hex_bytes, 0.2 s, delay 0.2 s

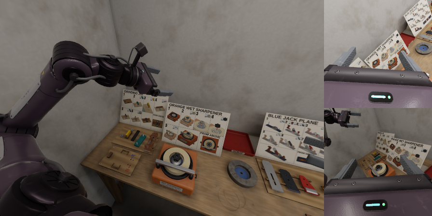R 378 256 175, -67 19 72, 74 24 62, 110. L 3 184 434, 72 39 58, 42 42 -80, 110. Base. Camera 723, 0 58 81, 100 0 0

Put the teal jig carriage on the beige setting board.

80180280580080080000067F7B089B83B8236BA000800800800
